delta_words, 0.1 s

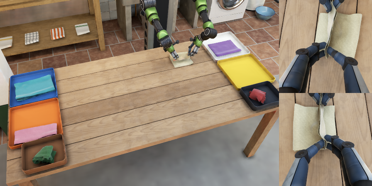R 279 1324 1575, 52 85 3, 28 -13 -95, 0, tips 0 -8 147, 12 6 148, -12 6 148. L 395 1325 1609, -44 86 -27, -33 13 94, 0, tips 0 9 146, 12 -5 147, -12 -4 147. Base. Camera 1393, 0 74 67, 100 0 0

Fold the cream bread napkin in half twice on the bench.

R down 1 near 1 tipaway 0t500507497i500493497m500493497 L right 1 down 1 near 1 tipaway 0t500496499i500503498m500503499 B500500500
